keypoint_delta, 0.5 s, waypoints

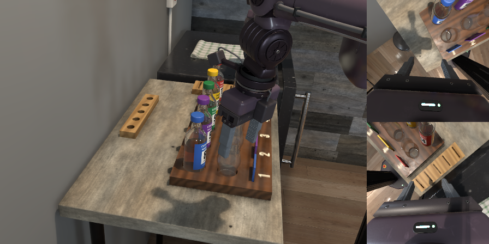R 249 391 1202, -23 95 -21, -68 0 74, 72. L 122 384 613, -8 99 9, 73 0 68, 72. Base. Camera 1414, 2 49 87, 100 -4 0

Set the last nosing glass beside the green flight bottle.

R500500500 L487502453503500496504500496
